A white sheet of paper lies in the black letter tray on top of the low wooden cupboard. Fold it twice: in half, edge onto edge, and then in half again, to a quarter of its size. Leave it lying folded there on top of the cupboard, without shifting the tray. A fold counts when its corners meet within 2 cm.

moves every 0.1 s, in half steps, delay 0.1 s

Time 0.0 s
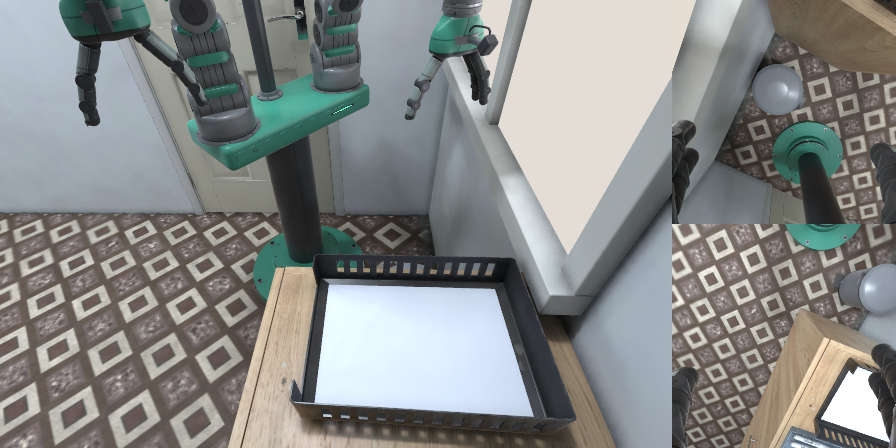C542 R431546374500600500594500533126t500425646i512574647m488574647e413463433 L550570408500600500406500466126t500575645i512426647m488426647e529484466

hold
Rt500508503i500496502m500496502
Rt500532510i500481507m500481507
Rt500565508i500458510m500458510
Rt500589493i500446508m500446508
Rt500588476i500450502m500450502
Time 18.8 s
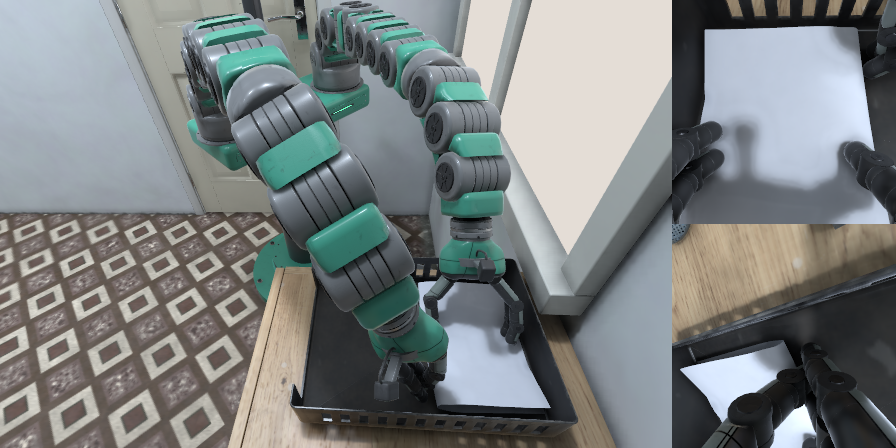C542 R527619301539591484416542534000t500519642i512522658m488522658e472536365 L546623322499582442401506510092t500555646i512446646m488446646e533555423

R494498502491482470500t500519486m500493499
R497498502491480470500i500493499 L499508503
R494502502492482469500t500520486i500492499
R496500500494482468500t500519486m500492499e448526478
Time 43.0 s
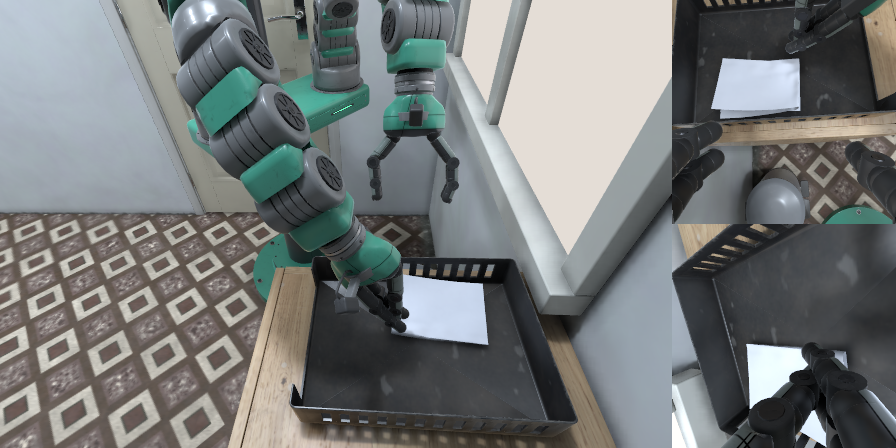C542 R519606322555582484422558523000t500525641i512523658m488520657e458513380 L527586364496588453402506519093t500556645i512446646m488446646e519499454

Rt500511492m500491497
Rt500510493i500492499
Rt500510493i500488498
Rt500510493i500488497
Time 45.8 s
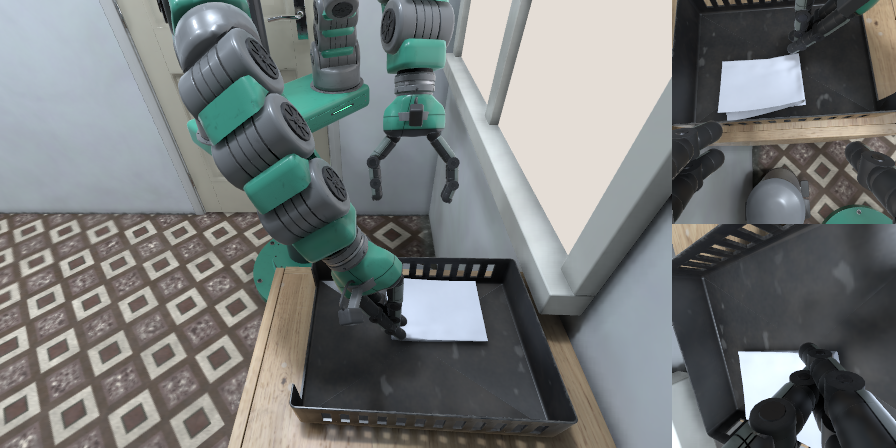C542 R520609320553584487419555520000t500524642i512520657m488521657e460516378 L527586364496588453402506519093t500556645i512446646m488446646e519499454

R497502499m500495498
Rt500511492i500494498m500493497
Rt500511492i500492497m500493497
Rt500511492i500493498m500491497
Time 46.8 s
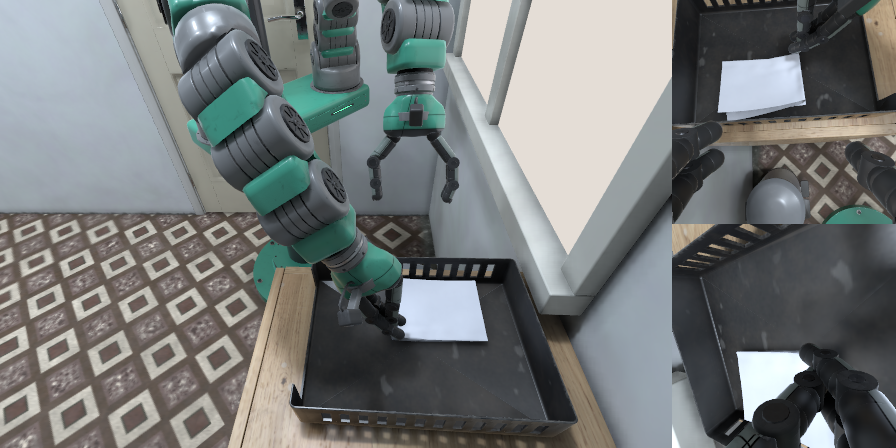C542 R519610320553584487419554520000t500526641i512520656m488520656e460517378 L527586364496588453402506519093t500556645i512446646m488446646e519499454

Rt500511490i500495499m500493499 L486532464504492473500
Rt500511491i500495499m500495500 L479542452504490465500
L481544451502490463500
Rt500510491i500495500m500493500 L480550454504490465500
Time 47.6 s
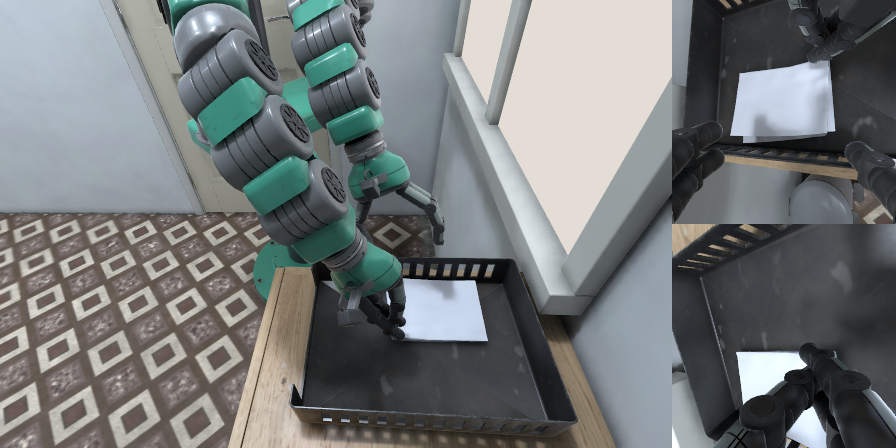C542 R519610320553584487419554520000t500524641i512520657m488521657e460516378 L521601348536584460410543511093t500556645i512446646m488446646e497523437

Ri500498500 L505556478499498487500
Ri500497500m500497499 L516546485499500491500
Rt500512490m500496500 L523532488500500496500
Rt500510492 L526520493501500497500
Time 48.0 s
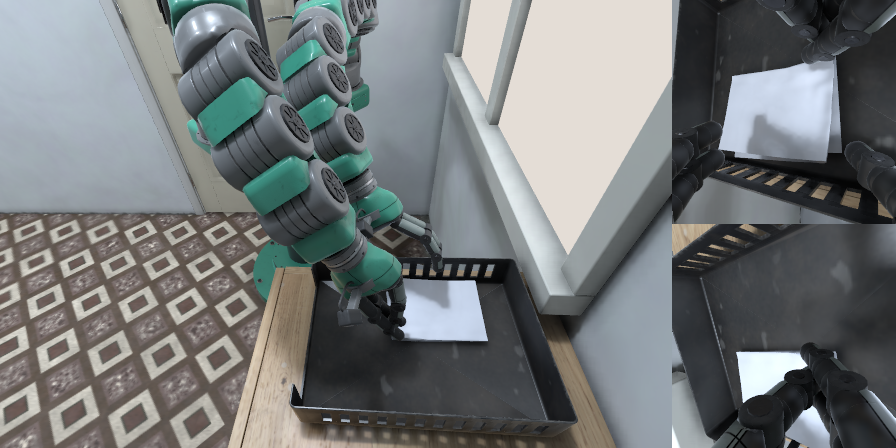C542 R519610320553584487419554520000t500524641i512522657m488520657e460516378 L523612343545580461415552509093t500556645i512446646m488446646e496537431

Ri500498499 L525512494
Rt500510493i500499499m500497500 L521510496
Rt500510493i500498499 L515514498
Rt500510492i500497499 L507516500
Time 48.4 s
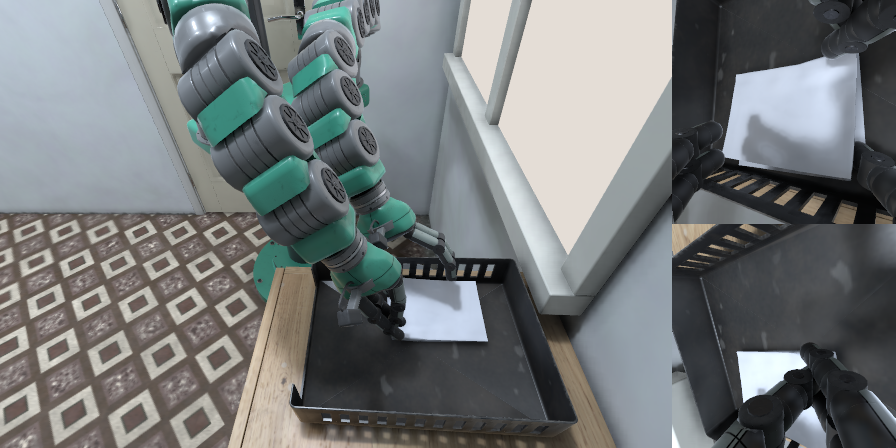C542 R519610320553584487419554520000t500524641i512521657m488521657e460516378 L528615342546580461415553509093t500556645i512446646m488446646e500541429

Rt500509493i500495499 L503516501
Rt500509494i500496500m500496499 L500510500
hold
Ri500496500
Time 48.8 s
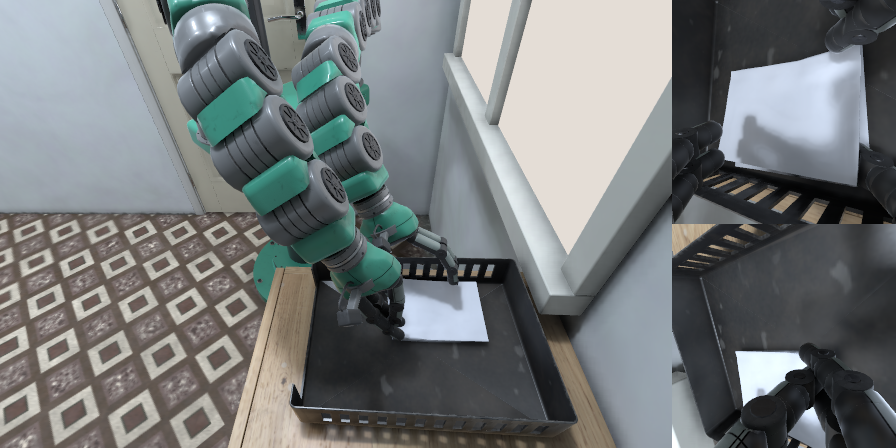C542 R519610320553584487419554520000t500524641i512520657m488522657e460516377 L529617342545580461415552509091t500554645i512446646m488446646e501542429

Rt500508494i500497500
Rm500496500
R500502500t500508494
R502512503501492502500t500509494i500496499
R504524507501484502500t500508494m500496500 Lt500502501
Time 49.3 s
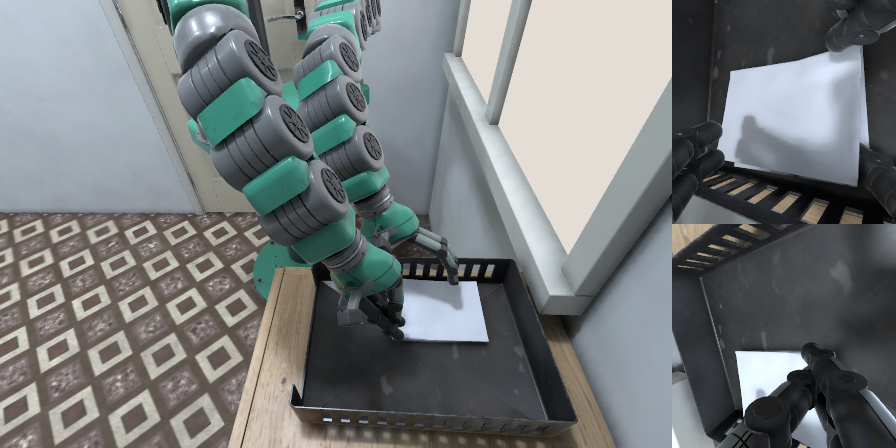C542 R519610320553584487418554520000t500525641i512522657m488522657e460517377 L529617342545580461415552509091t500554645i512446646m488446646e501542429

R505528508501480502500t500509494
R506526506500482500500m500497499
R504520502500490500500i500496499m500495499 Lt500503500
R503516501t500508495i500496500m500496498
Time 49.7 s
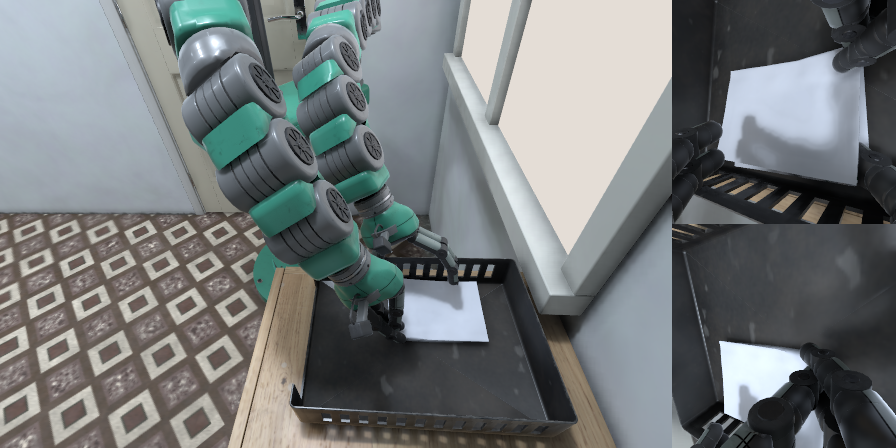C542 R520616322553585495416553510000t500525641i512521657m488522657e460521374 L529617342545580461415552509091t500554646i512446646m488446646e501542429

R502514499i500495500m500495499 L502508499
R499514498t500508494i500494500m500495499 Lt500503500
R498510494t500509494i500494499m500494499
R499506491i500493499m500493499 Lt500504500
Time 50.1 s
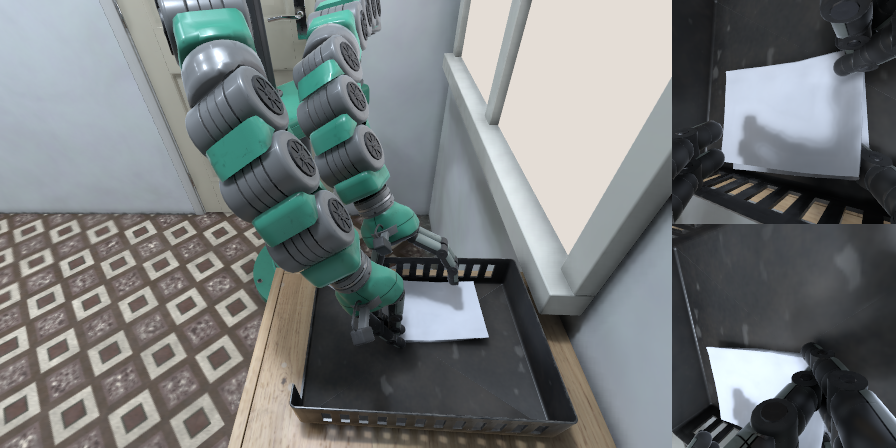C542 R520619322553585495416553509000t500525641i512522657m488521656e461524373 L529617342545580461415552509091t500554646i512446646m488446646e501542429

R499504491t500511493
R499502491m500491499
R499502491i500493499
R499502491t500511492m500489499
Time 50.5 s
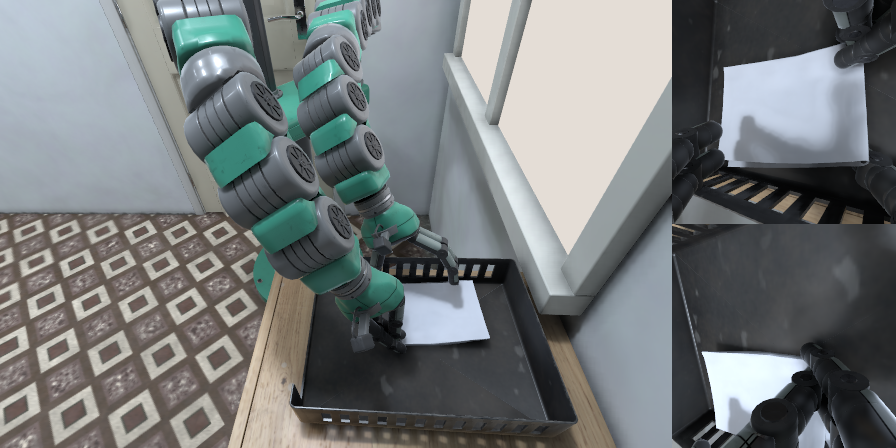C542 R520619320553585495416553509000t500525641i512521657m488520657e460525371 L529617342545581461415552509091t500554646i512446646m488446646e501542429

Rm500488499
Rm500488498 Lt500504499
Ri500493499m500487498 Lt500505499
Rt500513491m500485498
Rm500484497
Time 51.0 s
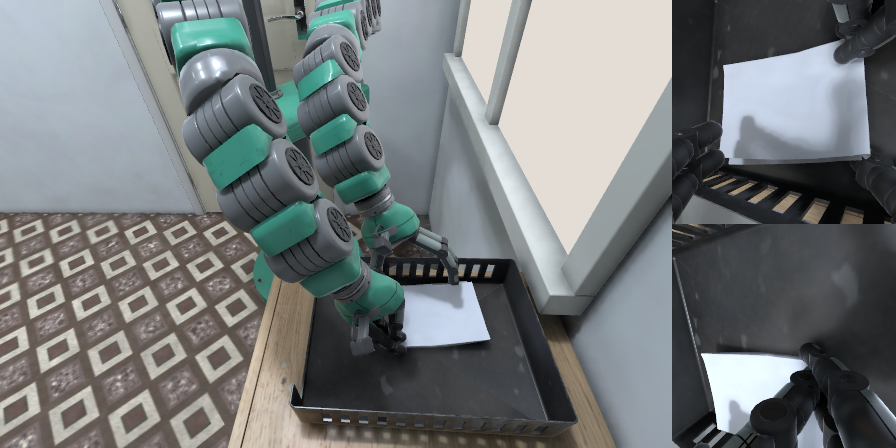C542 R520619319553585495416553510000t500524642i512520657m488519657e460526371 L529617342545580461415552509092t500555645i512446646m488446646e501542429

Rm500482497
R499500498m500477495 L500506500
R501488497498498501500m500476494 L496496500
R501474497m500473493 L488484503
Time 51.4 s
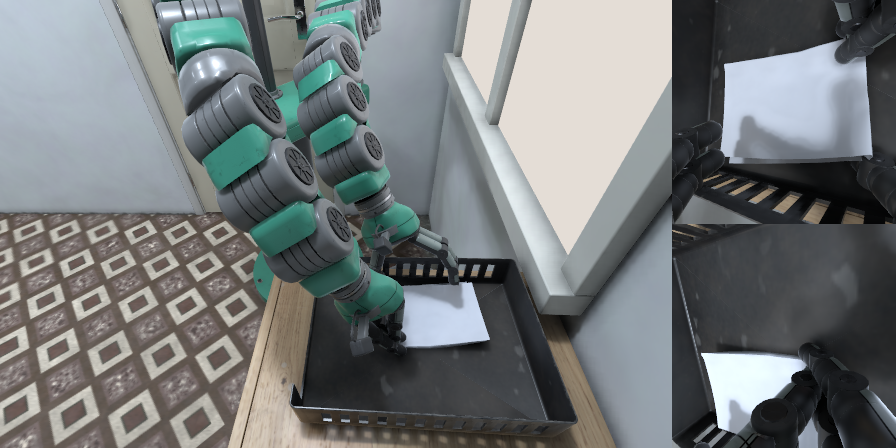C542 R520619319553585495416553509000t500524642i512520657m488520657e460526371 L529617342545580461415552509092t500555645i512446646m488446646e501542429

R502456492498500501500m500480495 L472474508499500498500
R500448486499500503500m500488498 L459468514498500501500t500498500
R500442478499500506500m500492498 L465446523498500508500t500497500
R502444477499498506500t500512491m500494499 L477424531498502515500
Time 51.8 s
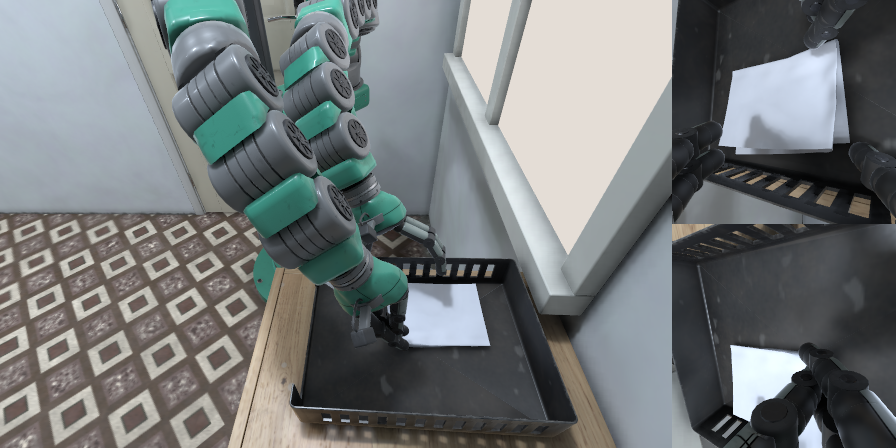C542 R520610317551586495415552508000t500524642i512520657m488520657e460522372 L523611344544580460415552509095t500558645i512446646m488446646e497537431

R508464486494484509500m500493498 L491420541497502518500
R510488501488466515500t500511492i500494498m500494498 L497432552497502521500
R514506510483454518500m500494497e521520496 L505440561498502523500t500499500
R515508512481448519500i500494497m500494497 L508442573497504525500
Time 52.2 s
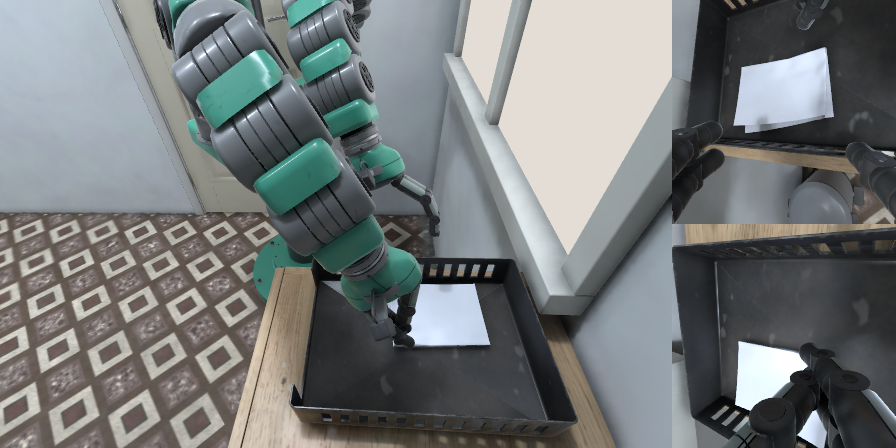C542 R521604315544590497410544492000t500525641i512520657m488520656e462521370 L521596353533584457409540509093t500556645i512446646m488446646e495518441

R514512515481446522500t500511492i500494497m500492497 L513444580496504527500
R517510515479442523500t500509492m500493498 L514442589495502529500
R516510514477440524500t500509494i500493498 L511446588497502528500
R517510515477438524500 L505464556498502520500
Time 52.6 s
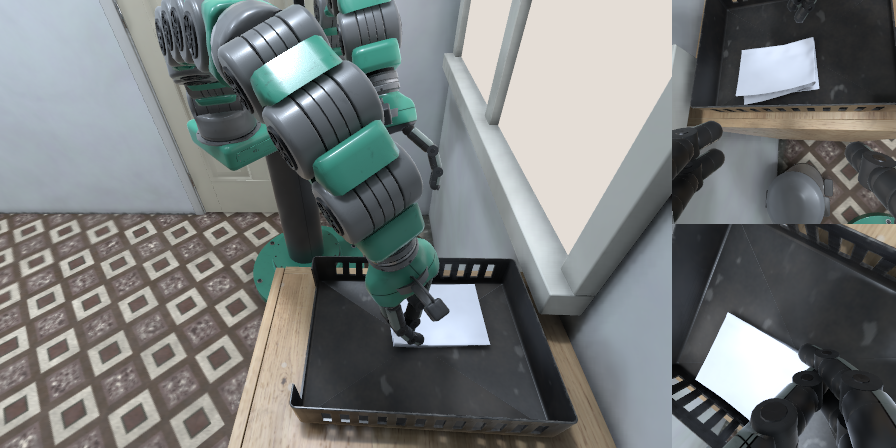C542 R524606318530595498417525450000t500527640i512520655m488519655e468526370 L523584370515586451403523510093t500555645i512446646m488446646e500497457

R517512515477438524500t500510493i500494499m500494499e532534513
R514514515478438526500t500507494i500494500
R515512516478438526500t500507495m500495498
R518510517478440526500i500494500
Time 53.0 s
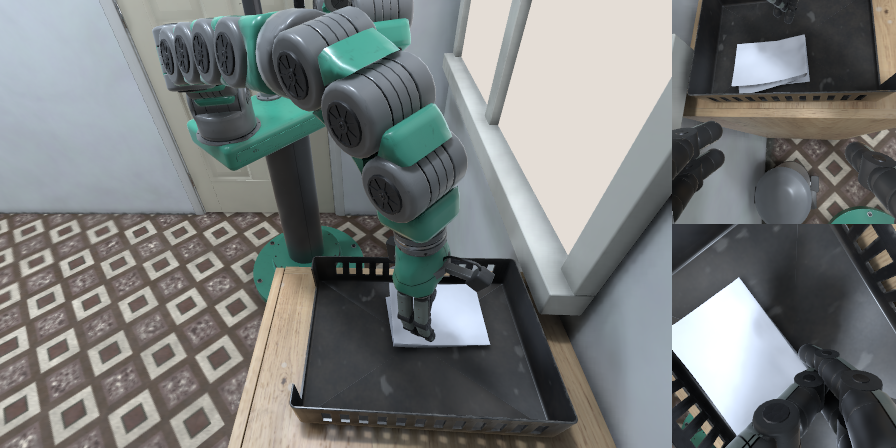C542 R527608321513599492446500416000t500527640i512520655m488519655e475532373 L523582375510587451402517510093t500555645i512446646m488446646e506491464

R515510516477440524500t500509494i500494500
R516512518477438524500t500507495m500495499
R514510515479442523500t500506495i500494499m500495500
R511506510486464516500i500495499m500495500
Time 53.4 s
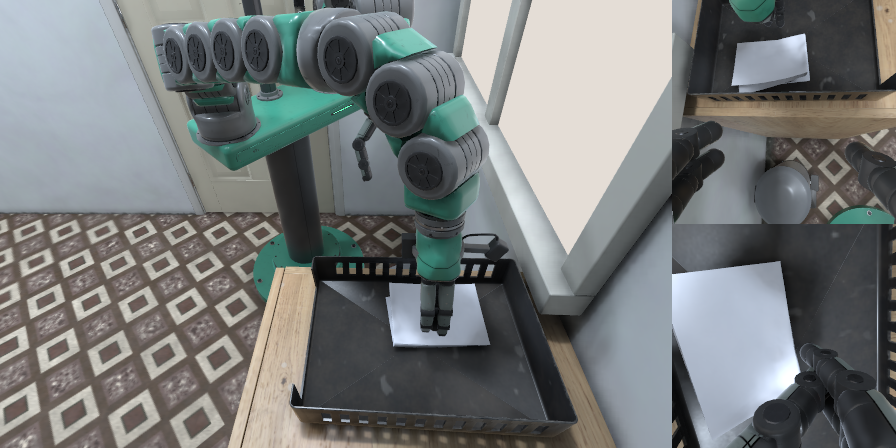C542 R530611324502598479489479403000t500526640i512521656m488519654e482534381 L523582375510587452402517510093t500555645i512446646m488446646e506491464

Rt500506495i500495498m500496500
Rt500508494m500496500
R498500501500500500500t500509494m500496501
Rt500508495
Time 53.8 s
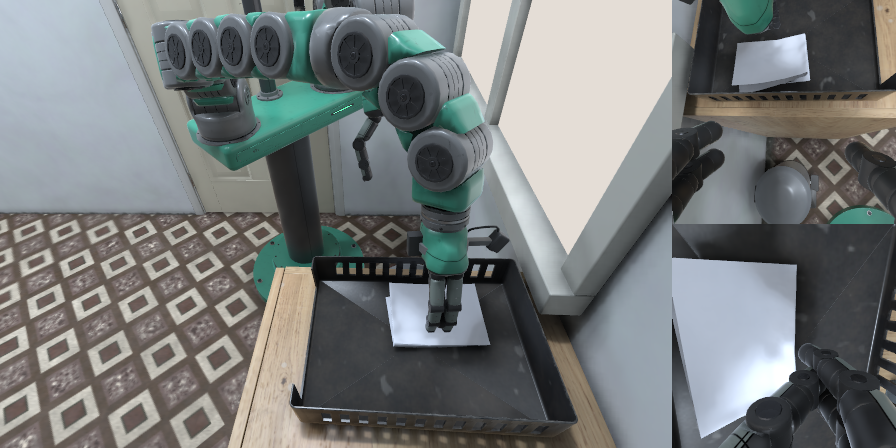C542 R531611325500597475500475403000t500526640i512520655m488519655e485534384 L523582375510587452402517510093t500555645i512446646m488446646e506491464

R500504500i500496500m500496500 L500500507
R500520500t500506496m500494499e498516497 L504502536
R501534502500498500500i500496501m500496499 L507506567
R503538501i500496500m500494498 L509508585
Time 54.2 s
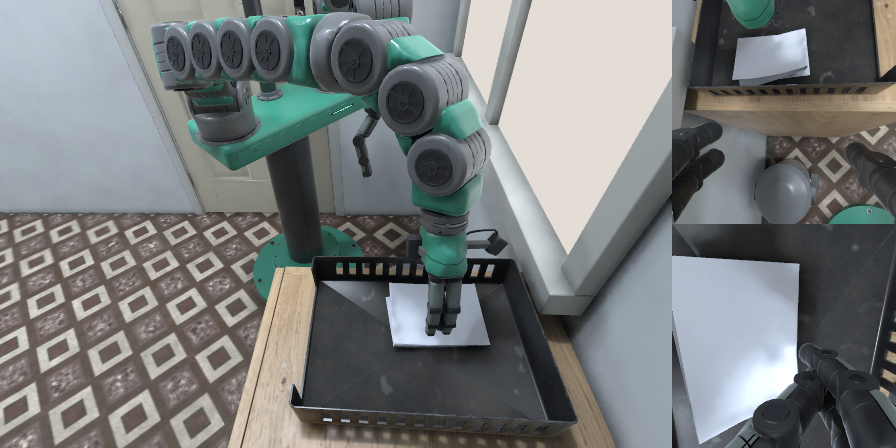C542 R531614325500597475500475403000t500526641i512520656m488520656e485535384 L524582380510587452402517510093t500555645i512446646m488446646e506490466

R501534497497498499500m500496498 L510508586
R500528496i500496499m500496498 L509506585
R500520496i500495498 L507508578
R502514496i500496498m500496499 L504504552
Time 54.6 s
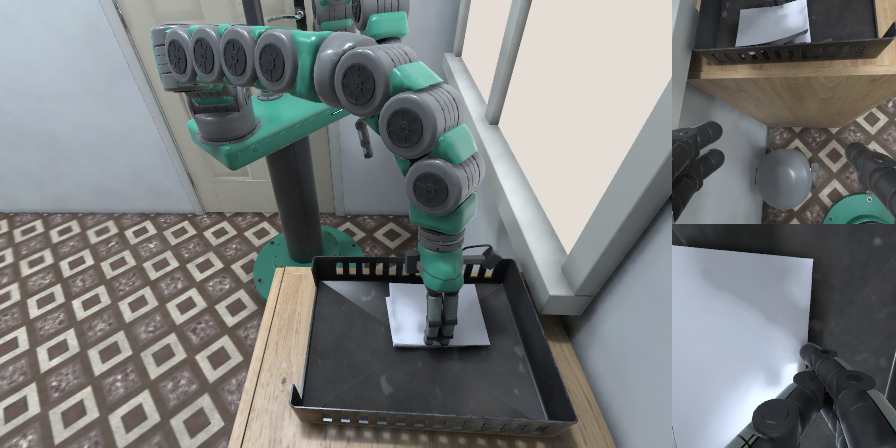C542 R531621325500597474502474403000t500526641i512521656m488519655e485539384 L526584398510586451402517510093t500555645i512446646m488446646e508485479

R500510496t500507495i500495499m500495500 L502502518
R500510496t500508494i500494499
R500512496t500508494i500492500m500492500
Rt500509493i500490499m500491500
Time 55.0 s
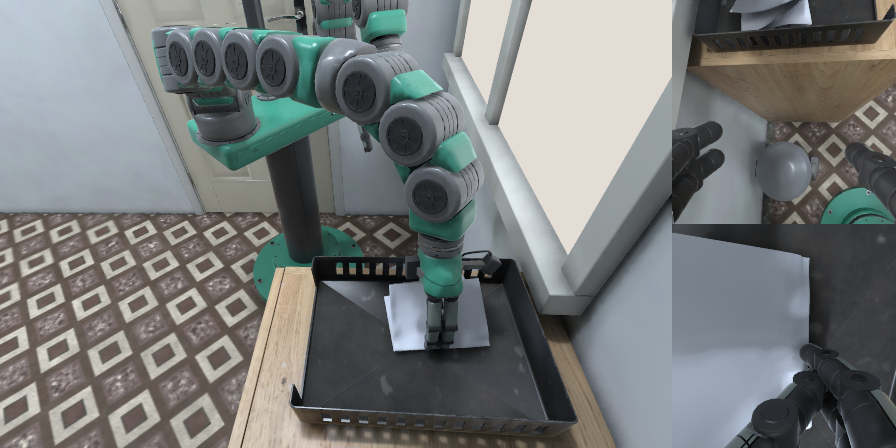C542 R531623324500597474502474403000t500526640i512520655m488520655e485540384 L526584403510587452402517510093t500555645i512446646m488446646e508483484

Ri500489499m500489499
R500494500t500511492i500488499m500488499
R498482501i500487499
R496474500t500512491m500487498
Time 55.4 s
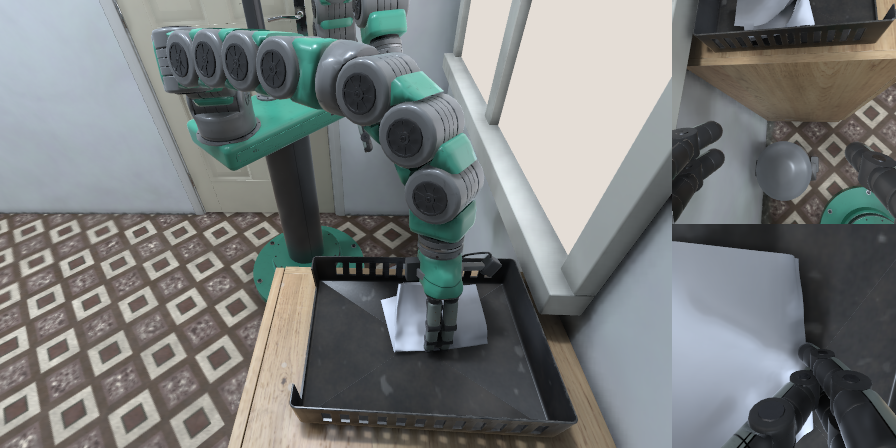C542 R531622324500597474502474403000t500525642i512519657m488519657e485541383 L526584403510587452402517510093t500555645i512446646m488446646e508483484

R491472501t500512491i500493499m500491499
R478472502i500494499m500494499e479480504
R464474504t500513491i500493499m500495499
R461478506i500494498m500495499
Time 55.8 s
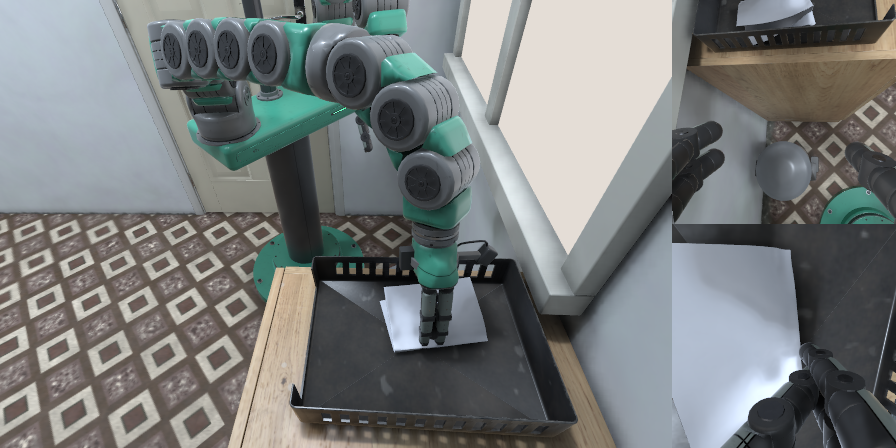C542 R528616324501596474502474404000t500524642i512520657m488520657e483537384 L526584403510587452402517510093t500555645i512446646m488446646e508483484

R462482507t500513491m500494498
R474488504t500510492m500494498
Rt500509493i500493497
Rt500509494m500494497
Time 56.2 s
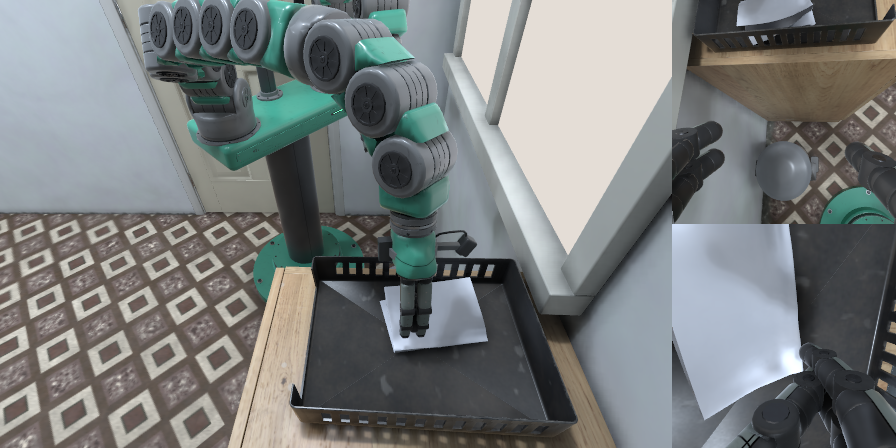C542 R522613325501596474502474404000t500526641i512520656m488520656e478531387 L526584403510587452402517510093t500555645i512446646m488446646e508483484

Rt500510493i500493497m500494497
Rt500510492i500494498
Rt500507494i500494498m500494497
Rt500507495
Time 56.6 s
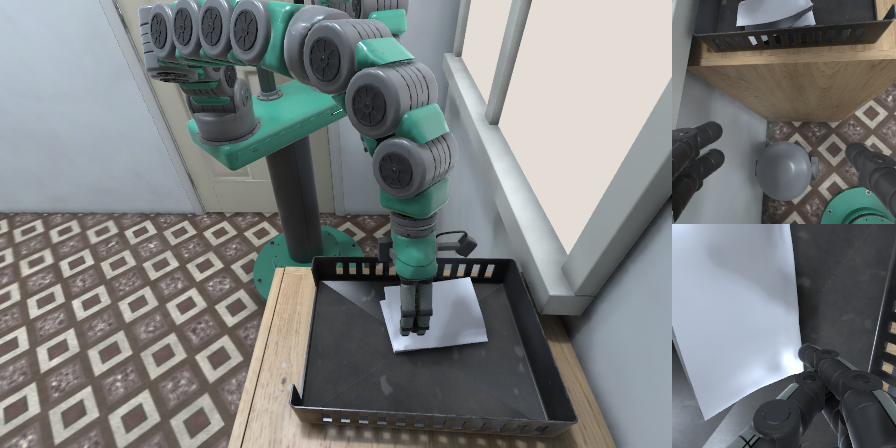C542 R522613325501597474502474403000t500527640i512519655m488519654e478531387 L526584403510587452402517510093t500555645i512446646m488446646e508483484

R503500501t500508494m500495498
Rt500509493i500495499
Rt500508494m500495500
Rt500508494i500495500m500495500
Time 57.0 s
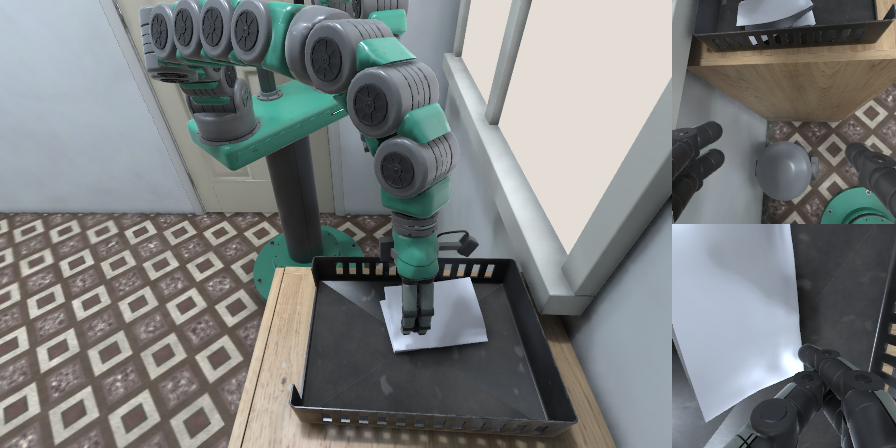C542 R522613325501597474502474403000t500527640i512520654m488519654e478531387 L526584403510587452402517510093t500555645i512446646m488446646e508483484

Rt500508493m500495500
R517502501500498500500i500495500m500495500
R549502502500494500500
R572504502500492500500t500508493i500495499m500495500
R579502502500492500500t500509492i500496500m500496501
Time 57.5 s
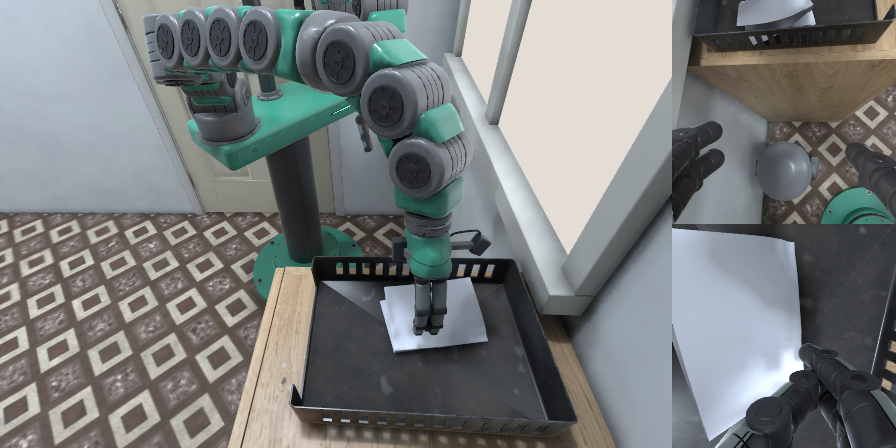C542 R528614326501597475504474403000t500526640i512520655m488519655e481534386 L526584403510587452402517510093t500555645i512446646m488446646e508483484

R575510502500494500500t500509493
R563518503500496500500m500496500
R546526502i500496500m500496499
R525530503497498499500t500508493i500496501
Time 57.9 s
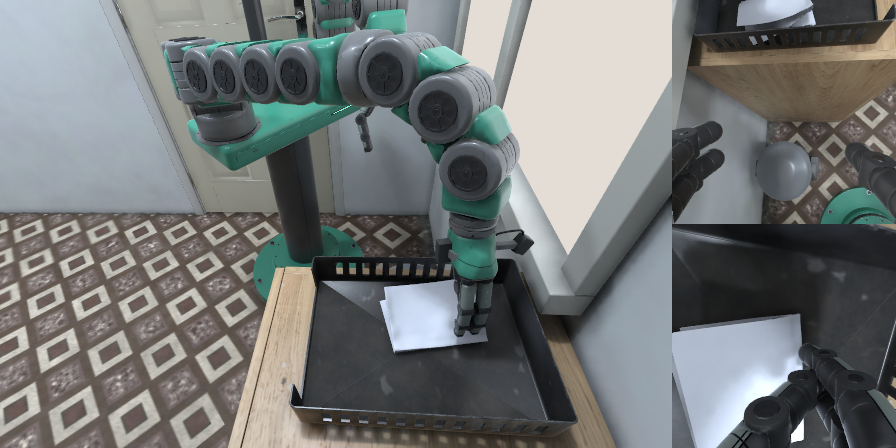C542 R543616326502597475508475403000t500526640i512520656m488520656e492542383 L526584403510587452402517510093t500555645i512446646m488446646e508483484

R513530501
R506524501t500508494i500496500m500497498
R503520501t500510492i500496500m500496499
R500518500t500512491m500496499
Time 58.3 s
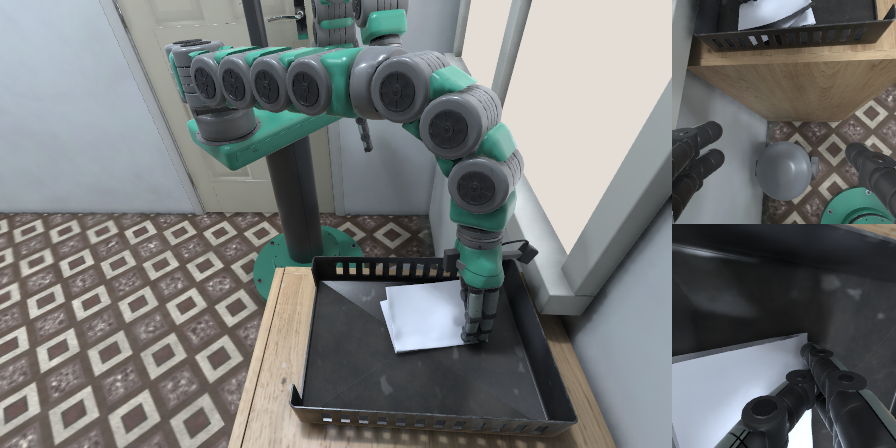C542 R546622326502597474509474404000t500525641i512521657m488518655e495547383 L526584403510587452402517510093t500555645i512446646m488446646e508483484

R498516501i500495499m500495500
R498510501t500512491i500495499m500493500
Ri500492499m500491500
Ri500488498m500490499
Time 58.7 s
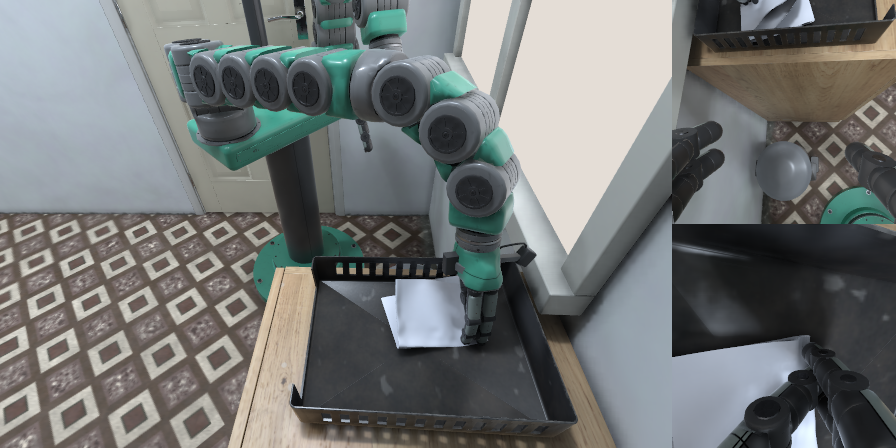C542 R546623326502596473509473404000t500526641i512522657m488519656e495547384 L526584403510587452402517510093t500555645i512446646m488446646e508483484

Rt500513490i500486498m500489499
Rt500513490i500485497
Ri500484497m500488498
Rt500514490i500483497
Rt500515489i500482496m500486498
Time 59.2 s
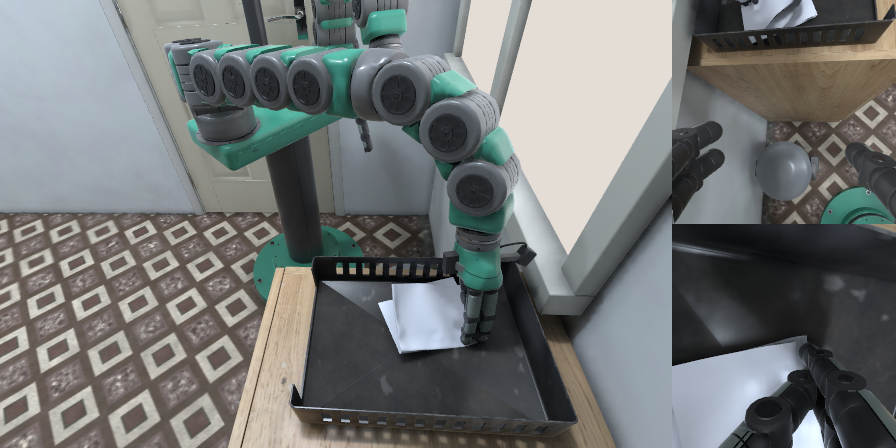C542 R546623326502596473509473404000t500524641i512519657m488518657e495547384 L526584403510587452402517510093t500555645i512446646m488446646e508483484

Rt500515489i500481496m500485498
Rt500513491i500479495m500484497
Ri500478495m500478495
Ri500477494m500476495
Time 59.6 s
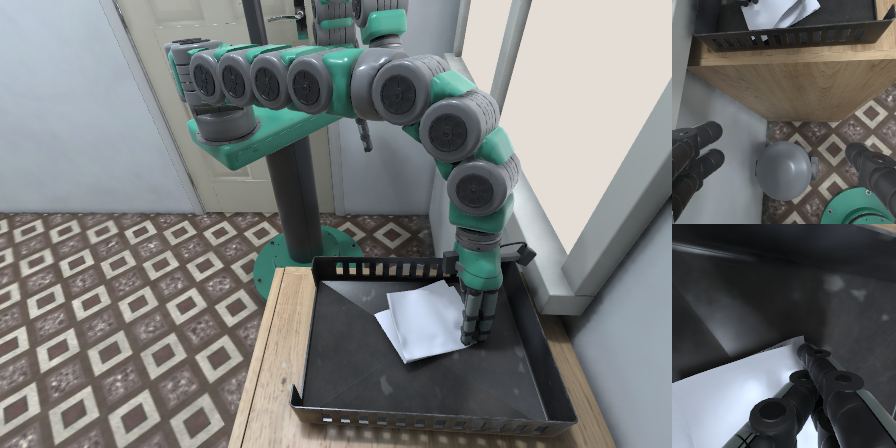C542 R546623326502596473509473404000t500524642i512518657m488519657e495547384 L526584403510587452402517510093t500555645i512446646m488446646e508483484

Ri500476494m500475494
Ri500474493m500474494
Ri500473493m500473493
R498502501i500472492m500473493
R498490501i500471491m500472492e496506493
R495474496i500469490m500472492
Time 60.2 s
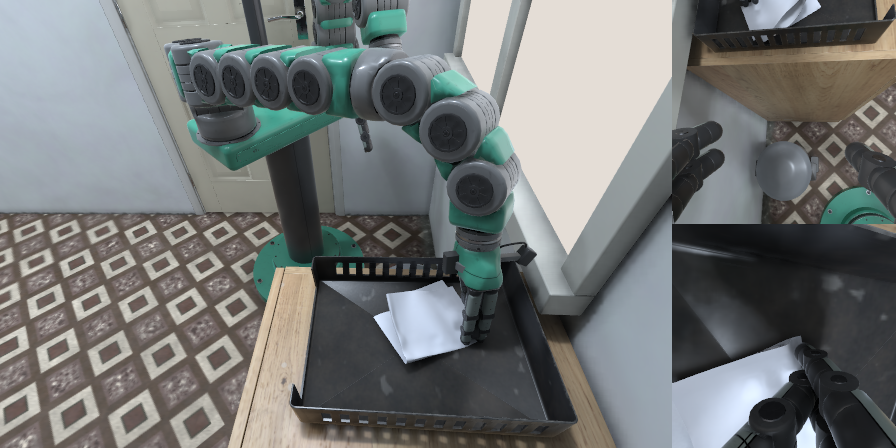C542 R546623326502596473509473404000t500522643i512516657m488517657e495546384 L526584403510587452402517510093t500555645i512446646m488446646e508483484

R489458490t500516489i500485496m500477494
R484446486t500515489i500493499m500490498
R479442482i500495499m500493498
R483456485t500514490i500494498m500493498
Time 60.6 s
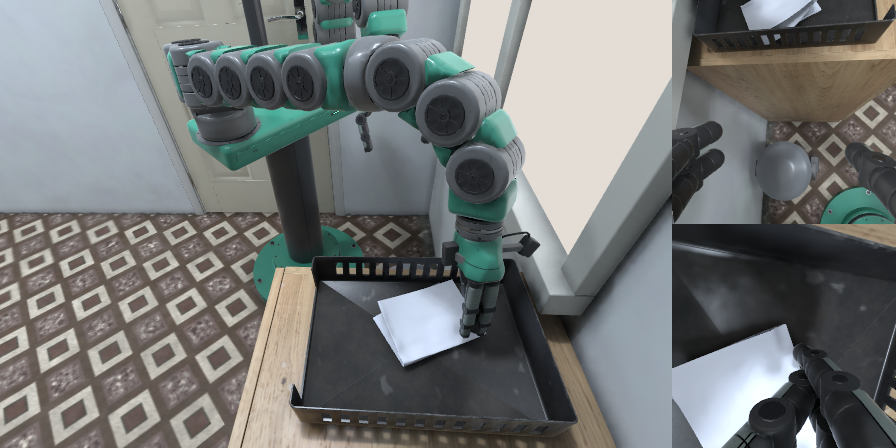C542 R544615325502596474509474404000t500522643i512516657m488516657e493544383 L526584403510587452402517510093t500555645i512446646m488446646e508483484

Ri500495498m500491497
R500498500t500514490i500491497m500496498
Rt500512491i500491497m500496498
Rt500510491i500492497m500495497
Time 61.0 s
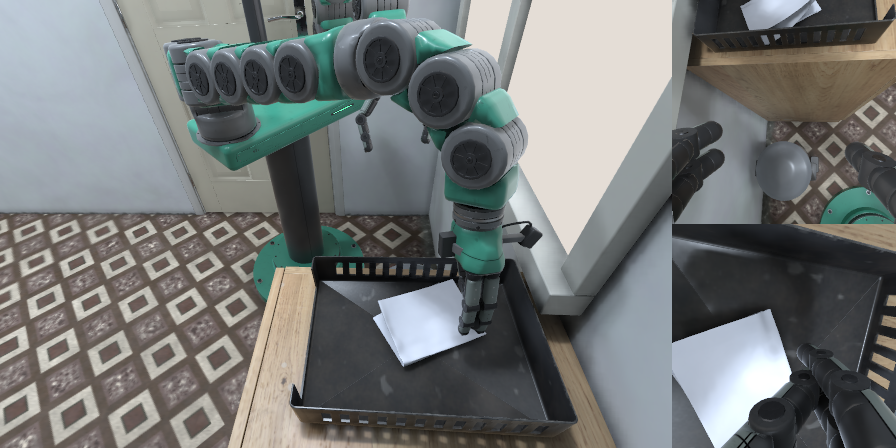C542 R542609323502597474509474404000t500525641i512519656m488518656e492541382 L526584403510587452402517510093t500555645i512446646m488446646e508483484

R497502495505512497500t500509493
R489502486512532490500t500510492i500493497m500495497
R483502477515550483500t500510493m500495497e494494468
R481500474518560479500i500494497m500495498e489490464
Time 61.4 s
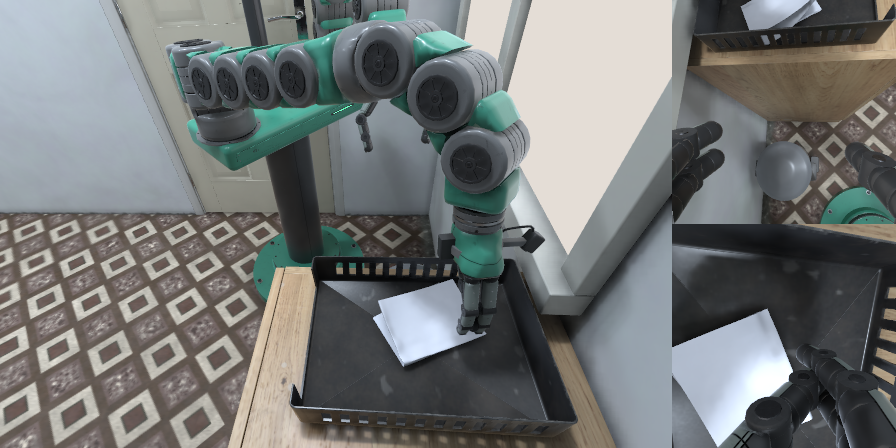C542 R541610322503597478498478403000t500526640i512518655m488518654e492543379 L526584403510587452402517510093t500555645i512446646m488446646e508483484

R480498472521568477500t500509493i500494497m500495499e483506459
R478504469524572475500t500508494m500495500
R480502468524576475500t500507495i500495497m500495499
R475504468526578474500m500495499
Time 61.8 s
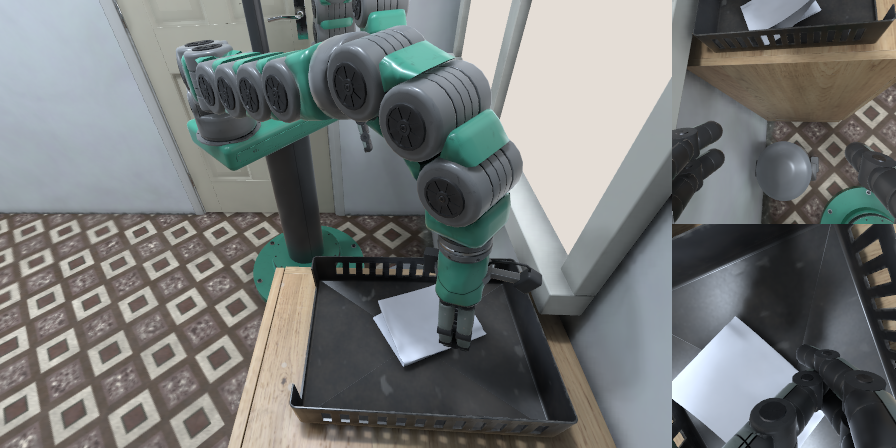C542 R537610316511599490451496413000t500527640i512518653m488518654e488543371 L526584403510587452402517510093t500555645i512446646m488446646e508483484

R475506468526578474500m500496498
R475504468524576475500t500505496i500496499m500496498
R479502471524572475500t500504497
R477500472523568476500t500504496i500496500m500496498
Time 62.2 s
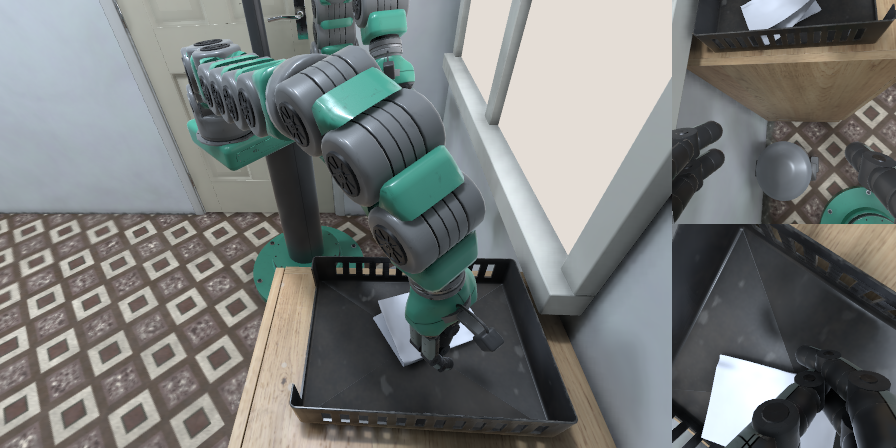C542 R532611309526597498414522454000t500528640i512517652m488518653e480544364 L526584403510587452402517510093t500555645i512446646m488446646e508483484

R478502473519564478500t500505496
R482500479517556482500t500506496i500495500m500496499
R487512487511538488500i500495500m500497500
R493526497i500495501
